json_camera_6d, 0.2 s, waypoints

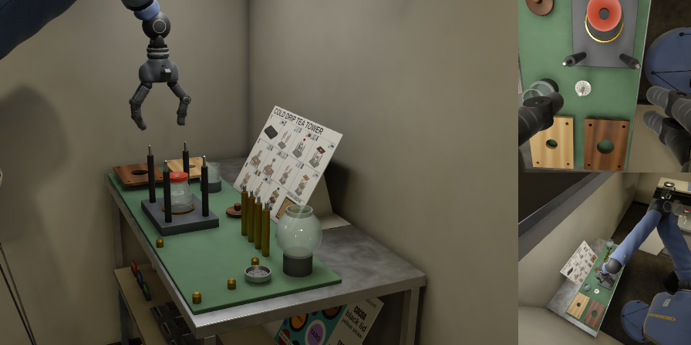R -279 -148 1678, 0 95 30, -92 12 -38, 91, tips 0 -58 176, 15 56 178, -15 56 178. Base. Camera 643, 1 -95 -31
{"arm": {"position": [-0.279, -0.148, 1.678], "rotation": [0.398, 0.276, -0.875, -0.917, 0.118, -0.380], "gripper": 0.091, "thumb": [0.000, -0.058, 0.176], "index": [0.015, 0.056, 0.178], "middle": [-0.015, 0.056, 0.178]}, "base": [0.000, 0.000, 0.000]}

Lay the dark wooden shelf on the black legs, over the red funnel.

{"arm": {"position": [-0.303, -0.162, 1.719], "rotation": [0.401, 0.275, -0.874, -0.916, 0.114, -0.384], "gripper": 0.106, "thumb": [0.000, -0.068, 0.176], "index": [0.015, 0.067, 0.178], "middle": [-0.015, 0.067, 0.178]}, "base": [0.000, 0.001, 0.001]}
